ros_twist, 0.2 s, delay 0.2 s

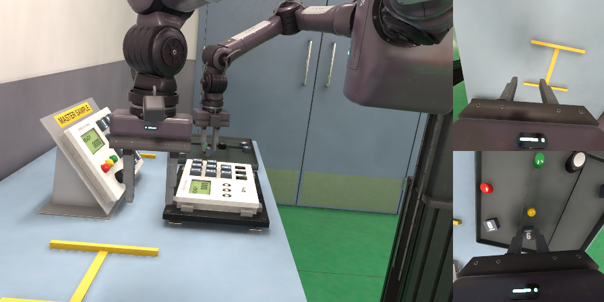R 493 -287 45, 0 0 -100, -87 -50 0, 25. L 445 382 150, 0 0 -100, 97 26 0, 46. Base. Camera 263 893 378, 14 -95 -27, -98 -17 9

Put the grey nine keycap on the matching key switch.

right_twist: {linear: {x: -0.041, y: 0.085, z: 0.114}, angular: {x: 0.00, y: -0.02, z: -0.78}}
right_gripper: {position: 0.000}
left_twist: {linear: {x: 0.000, y: 0.000, z: 0.000}, angular: {x: 0.00, y: 0.00, z: 0.00}}
left_gripper: {position: 0.046}
cmd_vel: {linear: {x: 0.000, y: 0.000}, angular: {z: 0.00}}
